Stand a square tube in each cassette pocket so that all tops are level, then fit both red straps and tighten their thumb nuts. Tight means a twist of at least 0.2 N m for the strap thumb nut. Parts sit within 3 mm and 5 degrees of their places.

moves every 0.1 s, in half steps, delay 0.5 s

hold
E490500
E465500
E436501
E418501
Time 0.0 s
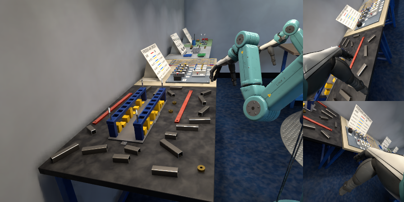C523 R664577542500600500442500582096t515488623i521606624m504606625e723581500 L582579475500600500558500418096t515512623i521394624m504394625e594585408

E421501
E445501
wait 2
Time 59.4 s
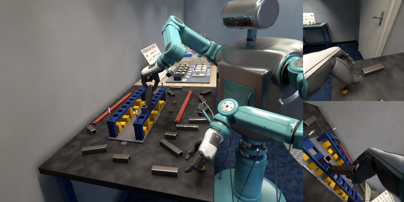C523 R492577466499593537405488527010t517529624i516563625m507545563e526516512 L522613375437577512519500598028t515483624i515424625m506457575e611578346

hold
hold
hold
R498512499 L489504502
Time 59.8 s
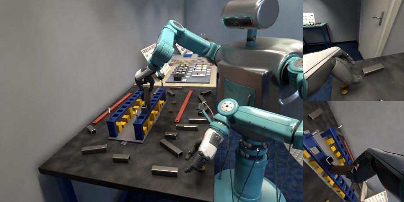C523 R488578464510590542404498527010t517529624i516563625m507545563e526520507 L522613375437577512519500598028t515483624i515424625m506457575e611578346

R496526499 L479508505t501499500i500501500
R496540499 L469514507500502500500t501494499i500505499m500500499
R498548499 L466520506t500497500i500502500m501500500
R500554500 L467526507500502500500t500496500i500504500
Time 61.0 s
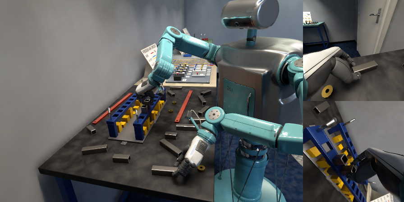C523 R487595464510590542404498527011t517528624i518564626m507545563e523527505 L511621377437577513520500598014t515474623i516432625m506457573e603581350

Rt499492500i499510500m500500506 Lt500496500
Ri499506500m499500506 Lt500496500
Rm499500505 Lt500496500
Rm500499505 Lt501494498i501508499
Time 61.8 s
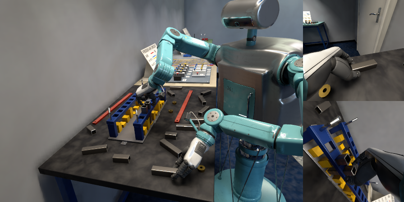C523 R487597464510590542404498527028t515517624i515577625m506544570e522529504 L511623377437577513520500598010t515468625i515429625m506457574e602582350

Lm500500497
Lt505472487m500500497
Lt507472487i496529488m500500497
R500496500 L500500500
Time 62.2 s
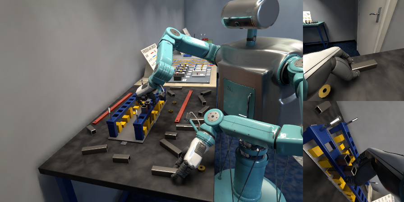C523 R487597464510590542404498527028t515517624i515577625m506543574e522529504 L511623377437577513520500598006t515465624i516431625m506457571e602582350

R499472504496498499500 L498490499498500493500t509473487i495529487m500500497
R496448511494496500500 L497476501495500485500t510473487m500500497
R487434538488494504500 L493468502495500474500
R478434567483492504500 L490468503494500466500t512472487m500499498
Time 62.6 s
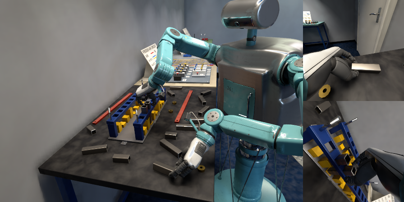C523 R487597464510590542404498527029t515517624i515577625m506543574e522529504 L511623377437577513520500598004t512464623i525433625m506457568e602582350

R470446589480492503500 L490468505491500462500
R466462598480490503500 L490468505491500462500
R465470602480490503500 L488470504492500460500
R464470604480490503500 L486472503492500460500e443450531
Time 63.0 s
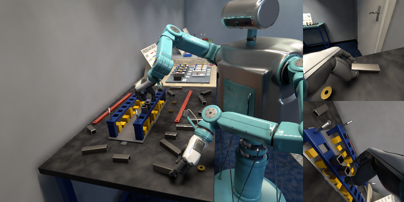C523 R487590465509591540403499525029t515517624i515577625m506543574e523526507 L511620377443581511520500598005t512464623i522432625m506457564e600580350

R463470606480492503500 L486476503491500462500e446442535
R463470606480492503500 L484476502491500462500e447442542
R464468604480490503500 L483478504493500463500e449448549
R465474600480490501500 L483480504493500463500e449450555
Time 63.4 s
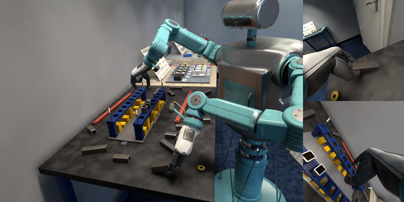C523 R480579483504596526402499519029t515517624i515577625m506543574e523519532 L509614377467594507520500598007t517466624i521432625m506456563e590573354

R471488585483492500500 L483484504491500462500t506471486m500499500e449452564
R478502562487496499500e520546553 L481486504491502462500e450456573
R487506534493498502500 L480486501491500462500e452470584
R495504513 L481484504492502465500e456488586
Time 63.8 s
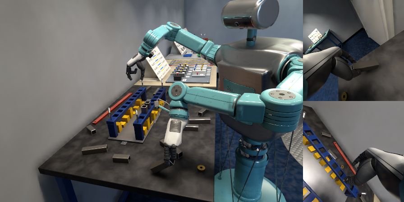C523 R472573505501599512401499512029t515517624i515577625m506543574e528523559 L507610378495600501520500598007t519466624i521432625m506456563e579563362

L485468516492512477500
L488452525490524492500
L488444536491532501500t500471487i499529488
L487448544493536502500
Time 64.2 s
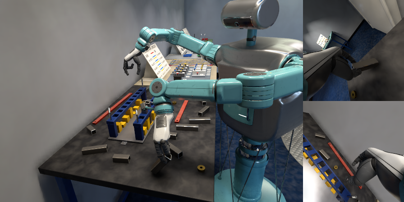C523 R467571520500600500400500508029t515517624i515577625m506543574e535532575 L505607378523597495521500598008t522466624i521432625m506455563e568553375

L486452548492538503500
L487456551492538503500t503471486i495531486
L487456551492538503500
L486458553492538503500
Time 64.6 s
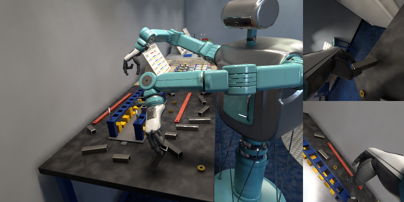C523 R466571521500600500400500507029t515517624i515577625m506543574e536534577 L502599382535593486531503595008t524466624i521432625m506455563e562549388

L486460553494538504500i503527489
L486460553494538504500t499472487i505526490
L486458553496538505500
L486460553495538507500t496472488i501529488
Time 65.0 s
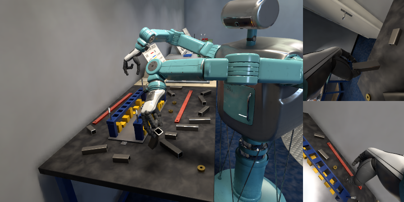C523 R466571521500600500400500507029t515517624i515577625m506543574e536534577 L499589391527592472556509583008t520466624i520432625m506455563e563542388

L486460553495538507500
L486462553495538507500t496472488i503528489
L486462553495540507500
L486464553495540507500e503494497
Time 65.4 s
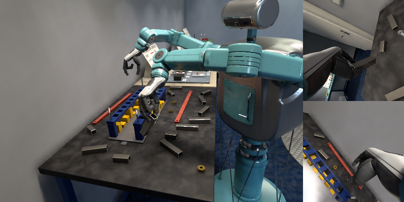C523 R466571521500600500400500507029t515517624i515577625m506543574e536534577 L496581402515591461576514563007t526465623i519433625m506455563e564536390

L486466553497538507500t495472487
L485474554497538507500
L484482558497538507500
L483496560497538507500
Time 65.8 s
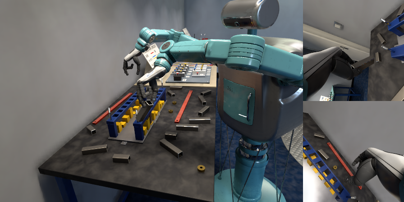C523 R466571521500600500400500507029t515517624i515577625m506543574e535534577 L492573413500590456590520539006t525465623i515433625m506455563e566531391

L486518553499538508500t497473488
L489536541499538508500
L493548523500532506500
L497552514500524504500t497472487i505529488
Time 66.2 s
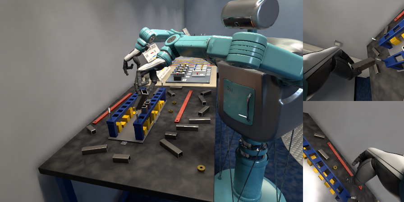C523 R466571521500600500400500507029t515517624i515577625m506543574e535534577 L488566424483588455596525512007t522465624i515432625m506455563e566529391

L500546506501514503500
L500536504501508503500
L500522500
Lt509473488
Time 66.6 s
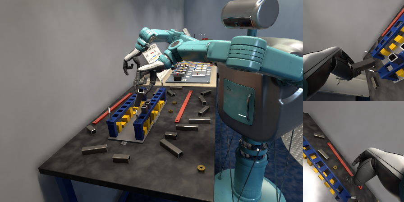C523 R466571521500600500400500507029t515517624i515577625m506543574e535534577 L485571434466586461594530486007t520465624i515432625m506455563e566531390

L500500500
Lt513473488i496529487
hold
Lt513473488i495529487
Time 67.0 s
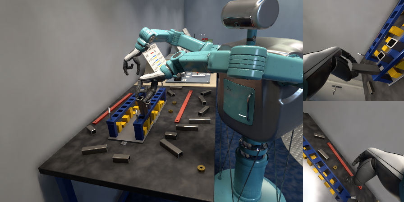C523 R466571521500600500400500507029t515517624i515577625m506543574e535534577 L484580436461585464592532477005t510464623i523433625m506455563e565537386

hold
L500498500502496501500t515472487i494529486
L497498501507490505500t514472487i498529487
L496498500512484509500i500528488
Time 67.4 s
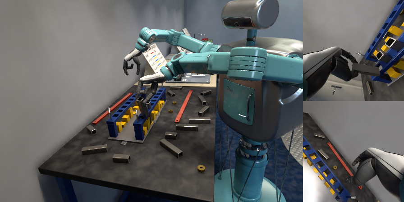C523 R466571521500600500400500507029t515517624i515577625m506543574e535534577 L484580436461585464592532477005t510464623i527434625m506455563e565537386

L497500501515478512500t502470486i505525490
L500500500514474514500t496471487
L504502501513472516500i502527489
L508504501511474515500
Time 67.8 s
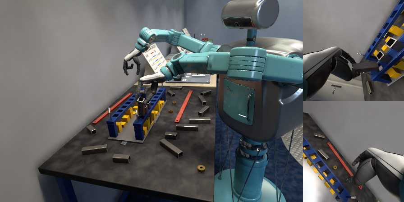C523 R466571521500600500400500507029t515517624i515577625m506543574e535534577 L484580436461585465592533479008t518467624i517433625m506455563e565537386

L510504502510478513500
L507502498507486509500t496471488i505526490
L504500500502492505500
Lt495471487i504527489
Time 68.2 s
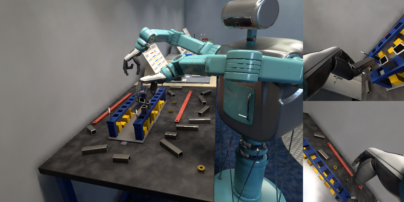C523 R466571521500600500400500507029t515517624i515577625m506543574e535534577 L484580436460585467591541495007t526466624i516434624m506455563e564539388

hold
hold
L500500500
hold
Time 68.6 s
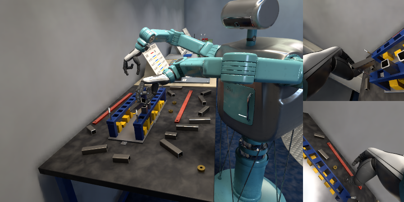C523 R466571521500600500400500507029t515517624i515577625m506543574e535534577 L485581436457584466586549513007t523466624i517433625m506455563e562541391

L500500500500502500500
L503496497497508497500
L506494496493514491500
L506492496486522486500
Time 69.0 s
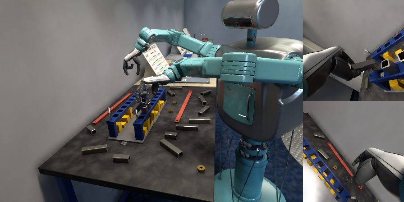C523 R466571521500600500400500507029t515517624i515577625m506543574e535534577 L485581436457584466586550513008t518466624i515433625m506455563e562542391

L503492497482528485500
L501496498480530486500
L497500501478530485500
L496502505481526488500t499471487i505528489
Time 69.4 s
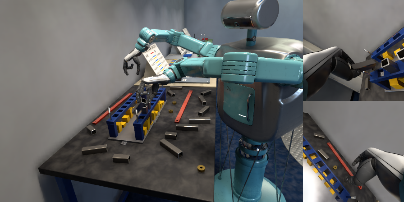C523 R466571521500600500400500507029t515517624i515577625m506543574e535534577 L485581436457584466587549511008t518466624i515433625m506455563e562541390

L493500506484520492500
L497502503491512496500
hold
hold
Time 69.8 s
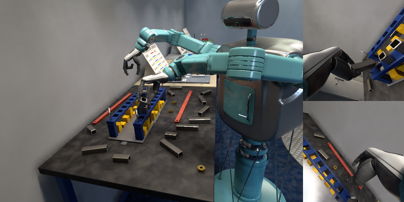C523 R466571521500600500400500507029t515517624i515577625m506543574e535534577 L486580435460583463591538486008t518466624i515433625m506455563e565538387

L500498500500500500500
hold
hold
hold
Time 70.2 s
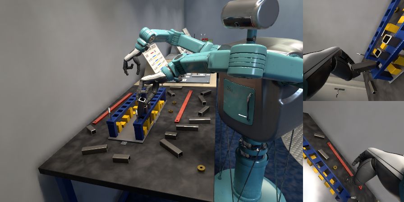C523 R466571521500600500400500507029t515517624i515577625m506543574e535534577 L485580436459582459591531471008t516466624i515433625m506455563e566536386

L500504500506500500500
L500506500511498498500
L501508498516498498500
L501508498513498499500
L500510500509500499500
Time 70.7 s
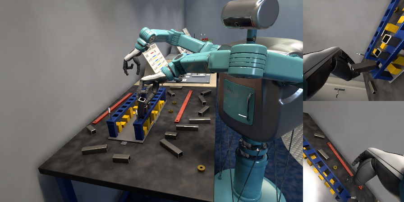C523 R466571521500600500400500507029t515517624i515577625m506543574e535534577 L485580435459582459591531471008t515466624i515433625m506455563e566536386

L500510500
L501508496
L503502493
L506498490
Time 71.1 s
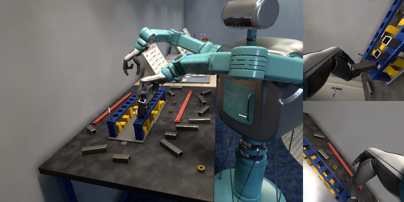C523 R466571521500600500400500507029t515517624i515577625m506543574e535534577 L485582436460585465591532474008t515466624i515433625m506455563e566537384

L506498490498500499500
L501498503488500493500
L493498517473500485500
L489498528467500481500
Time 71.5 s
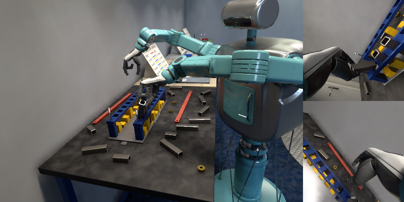C523 R466571521500600500400500507029t515517624i515577625m506543574e535534577 L485584435461586468591533475008t515466624i515433625m506455563e566539383

L487498529465500480500e477488577
L487502527467500481500e473512575
L488504525469500481500e475526570
L490506520475500486500e481528555
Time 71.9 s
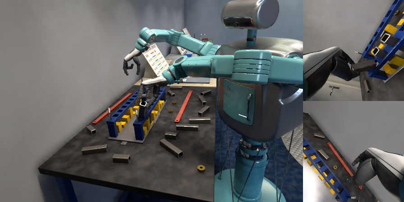C523 R466571521500600500400500507029t515517624i515577625m506543574e535534577 L486584434462586465592530474008t516466624i515433625m506455563e566538383

L495506513484500492500e489522534
L497506507e494518515
L499506504e497516503
L499504502
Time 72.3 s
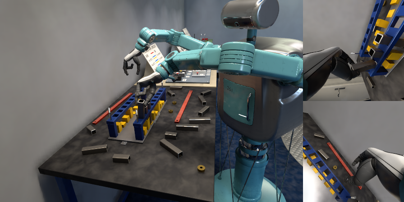C523 R466571521500600500400500507029t515517624i515577625m506543574e535534577 L484583439473579445595511469008t516466624i515433625m506455563e561536398

hold
hold
L499512502t500471487i505529488e496520500
L499526504e494534500
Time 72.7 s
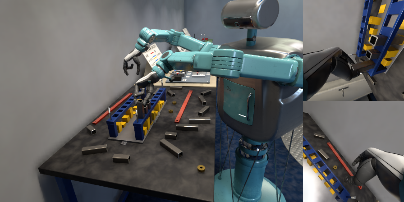C523 R466571521500600500400500507029t515517624i515577625m506543574e535534577 L482585441479574436595500469008t516466624i515433625m506455563e558541406

L499540504e493538502
L502546501t499478492i500523492
L504546501t499493498i498508498
L502536501t500501500i499500500
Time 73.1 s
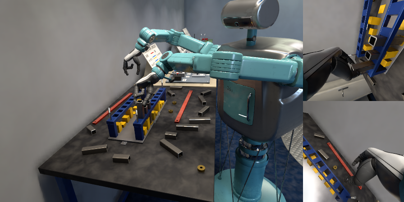C523 R466571521500600500400500507029t515517624i515577625m506543574e536534577 L482585442479574436595500469008t516466624i515433625m506455563e558543406

L500520500t501501500i501499500
Lt501501500i501499500
Lt500502500i500498500
Lt500507500i500494500m500501502
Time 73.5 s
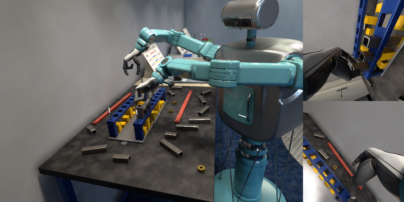C523 R466571521500600500400500507029t515517624i515577625m506543574e535534577 L481591442479574436595501469008t516466624i520432625m506455563e557549406

Lt499515500i498489500m500501505
Lt499512500i497492500m500500506
Li497497500m500500506
L500496500i499502500m500500506
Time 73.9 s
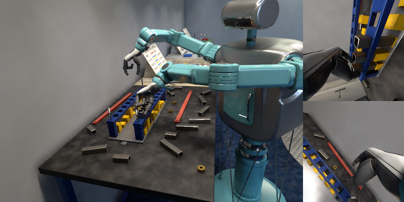C523 R466571521500600500400500507029t515517624i515577625m506543574e535534577 L482597442479574436595500469011t516469624i519430625m506455563e557552406

L500472500i499504500m500501505
R503500497500502500500 L501444498503496499500i500503500
R520500486500508500500 L504416491510488497500
R541502473500518500500 L510400480515478495500
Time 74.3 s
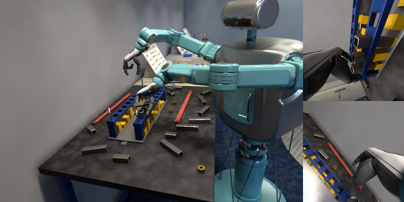C523 R466571521500600500400500507029t515517624i515577625m506543574e535534577 L482597442479574436595500469027t515480624i517421626m506456567e557552406

R563510460500528500500 L523400462519472496500
R576520452500536500500 L534412445520470497500
R580526448501538498500 L545436427520470497500e526454437
R580530448501540498500e478464446 L554458416520470497500
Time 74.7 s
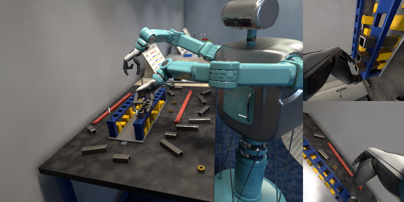C523 R466571521500600500400500508029t515517624i515577625m506543574e535534577 L482593442479574436595500469028t515483624i515423626m506456573e557549406

R582532448501540498500e475462437 L561476408522468500500
R582530448501540498500e474466430 L563488404522468500500
R580530448501540498500e473470421 L563496404522470500500
R580532448501540498500e476470411 L563498404521470502500
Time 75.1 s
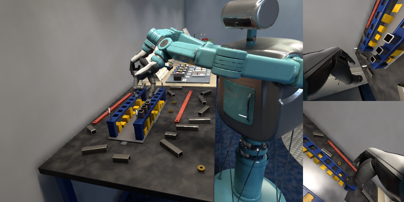C523 R478574513499600500403499526029t515517624i515577625m506543574e534531573 L487572435492582444599501487028t515483624i515424626m506457574e560538402

R580532448500540500500e489458401 L563498404520468503500
R582532448500540500500e495462397 L565498405520468503500e570496418
R582530448501540498500e495476397 L565496405521468506500e580494422
R580530448499540497500e494492399 L565496405521470506500
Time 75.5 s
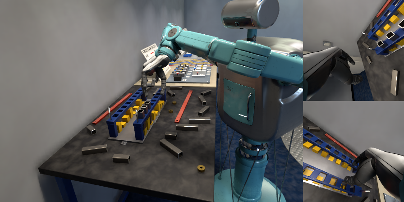C523 R495580502500600500415500552029t515517624i515577625m506543574e529524561 L499566417503590457600501509028t515483624i515424626m506457574e567534384

R580530448499540497500e499496403 L565498405519470507500
R580532448498540499500 L567502406518470509500
R580532448498540499500 L567506406517468511500
R580532448499540497500 L563514411518470509500
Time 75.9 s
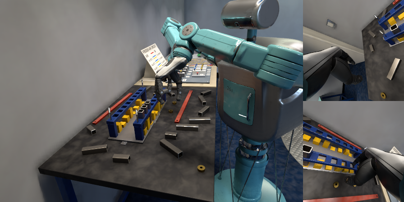C523 R510586493499600500430499571029t515517624i515577625m506543574e526516541 L511566401508595470596501528028t515483624i515424626m506457574e580535366

R580530448501540498500e507526417 L549526429514476508500
R580532448500538500500 L534534451510484506500
R580534449498538499500 L518524477505490504500
R577536451498538499500e504548435
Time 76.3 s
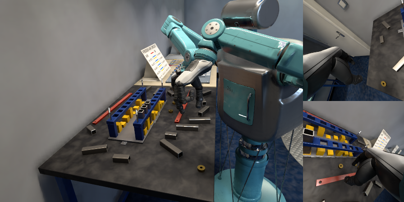C523 R527592482500600500453500588029t515517624i515577625m506543574e526515520 L525565381507599486588500548028t515483624i515424626m506457574e598538351

R565536459499534497500e487574450 L500500500
R548534469499526497500e481574467
R526522482498516499500e488554482
R510510491e491532495
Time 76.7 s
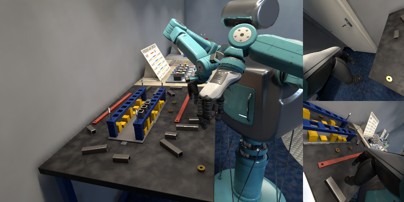C523 R546600470499600501483499599029t515517624i515577625m506543574e528520501 L537570364501600500576500565028t515483624i515424626m506457574e614545343

R501504498
hold
hold
hold
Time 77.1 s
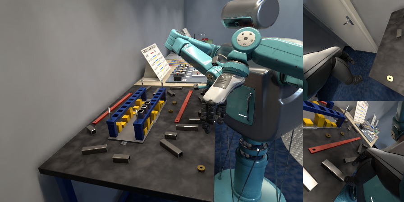C523 R560607462500600501507499600029t515517624i515577625m506543574e528532490 L538571363500600500575500567028t515483624i515424626m506457574e616546343

hold
R497514501t500502500i500499500e490522503
R494530500t500507499i501493499m500500499e485548501
R490546498501498498500t500502500i500498500m499500500e484568498
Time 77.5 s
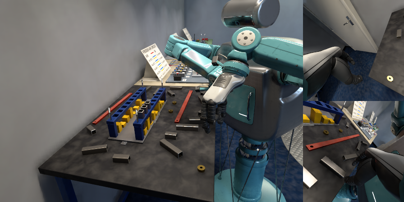C523 R562608461500600500510500600029t515517624i515577625m506543574e526536489 L538571363500600500575500567028t515483624i515424626m506457574e616545343

R492552499t500507499i500493499m500500498e485578501
R496550500t500500501i500500501m500500501e489578502
R498540499t500503500i500497500m500500501e496562500
R500522500499500502500t500511498i501489498m500500498e497534501
